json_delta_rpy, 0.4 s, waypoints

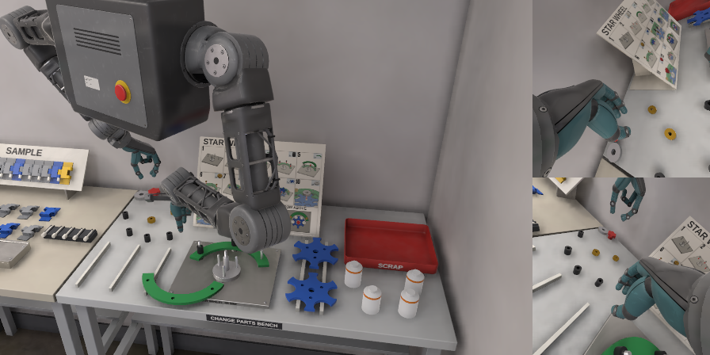R 138 76 83, 1 2 -100, 72 69 2, 31, tips 15 24 124, 24 70 126, 6 70 125, -10 40 66. L 221 320 141, 0 0 -100, -94 34 0, 25, tips 15 -27 124, 24 -67 126, 7 -67 125, -10 -40 66. Base. Camera -622 -822 860, 70 53 -48, 60 -80 0

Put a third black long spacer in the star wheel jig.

{"right": {"position": {"x": 9.6, "y": 70.1, "z": -34.5}, "rotation": {"roll": -0.5, "pitch": 0.3, "yaw": -4.3}, "thumb": {"thumb_x": 0.1, "thumb_y": -0.1, "thumb_z": 0.0}, "index": {"index_x": 0.0, "index_y": 0.1, "index_z": 0.0}, "middle": {"middle_x": 0.0, "middle_y": 0.4, "middle_z": 0.0}, "ring": {"ring_x": 0.0, "ring_y": 0.0, "ring_z": -0.6}}, "left": {"position": {"x": -0.2, "y": -0.2, "z": 0.0}, "rotation": {"roll": -0.1, "pitch": 0.0, "yaw": 0.0}, "thumb": {"thumb_x": 0.0, "thumb_y": -0.1, "thumb_z": 0.0}, "index": {"index_x": 0.0, "index_y": 0.1, "index_z": 0.0}, "middle": {"middle_x": 0.0, "middle_y": -0.8, "middle_z": 0.1}, "ring": {"ring_x": 0.0, "ring_y": 0.1, "ring_z": -0.8}}, "base": {"forward": -0.1, "left": 0.1, "turn_left": 0.0}}
